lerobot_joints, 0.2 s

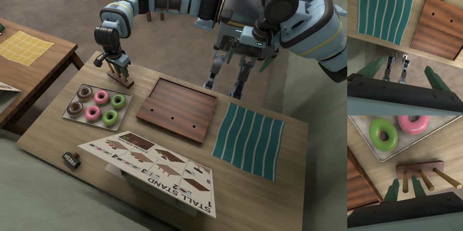R joints 143 75 -105 83 94 -95 18, 500 -552 889, 0 0 -100, -17 -98 0, 34. L joints 140 4 -66 86 -74 115 -91, 431 -27 1074, 0 0 -100, 0 -100 0, 110. Torso joints 304. Base. Camera 910 -138 1509, -40 -14 -91, -34 94 0
{"right_j1.pos": 143.0, "right_j2.pos": 74.7, "right_j3.pos": -104.7, "right_j4.pos": 83.3, "right_j5.pos": 94.5, "right_j6.pos": -94.5, "right_j7.pos": 18.1, "right_grip.pos": 31, "left_j1.pos": 139.9, "left_j2.pos": 3.8, "left_j3.pos": -65.9, "left_j4.pos": 85.8, "left_j5.pos": -74.1, "left_j6.pos": 115.3, "left_j7.pos": -90.9, "left_grip.pos": 100, "t1.pos": 304.4, "forward.pos": 0.0, "left.pos": 0.0, "turn_left.pos": 0.0}

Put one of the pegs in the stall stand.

{"right_j1.pos": 142.8, "right_j2.pos": 74.9, "right_j3.pos": -104.7, "right_j4.pos": 83.5, "right_j5.pos": 94.4, "right_j6.pos": -94.2, "right_j7.pos": 18.1, "right_grip.pos": 31, "left_j1.pos": 139.9, "left_j2.pos": 3.8, "left_j3.pos": -65.9, "left_j4.pos": 85.8, "left_j5.pos": -74.1, "left_j6.pos": 115.3, "left_j7.pos": -90.9, "left_grip.pos": 100, "t1.pos": 304.4, "forward.pos": 0.0, "left.pos": 0.0, "turn_left.pos": 0.0}
